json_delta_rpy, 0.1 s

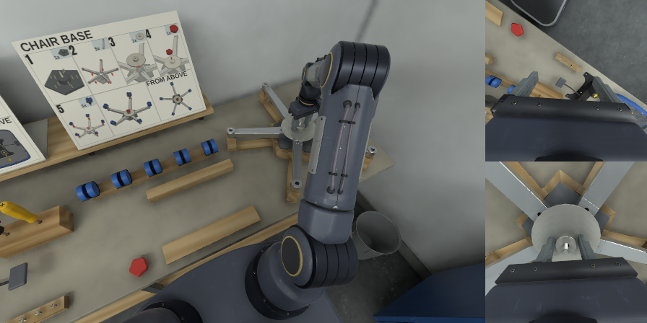R 486 -491 879, 0 0 -100, 0 100 0, 46. L 228 423 1083, 0 0 -100, -48 88 0, 110. Base. Camera 37 -31 1508, 51 -24 -82, -43 -90 0

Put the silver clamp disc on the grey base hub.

{"right": {"grip": 0.53}}
